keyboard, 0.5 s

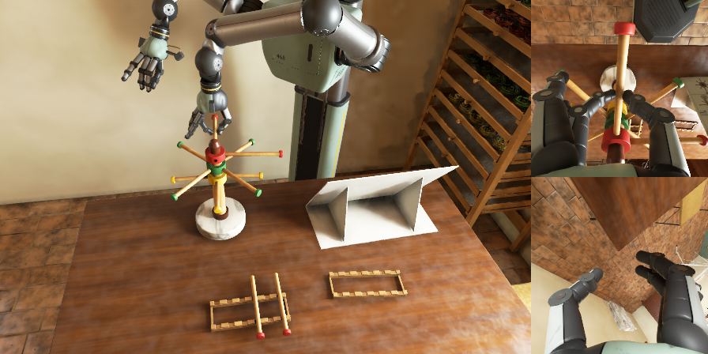R -360 634 1106, -29 87 -40, -23 -47 -85, 48, tips 0 -34 145, 23 32 146, 0 31 147, -23 102 129. L -145 731 999, 0 100 0, 100 0 9, 6, tips 0 13 144, 23 -78 145, 0 -11 146, -23 -84 143. Base. Camera 1036, 1 68 73, 100 -2 0

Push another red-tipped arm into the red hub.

L> z3 thumb 0 11 5 middle 0 -17 7 ring 0 4 3
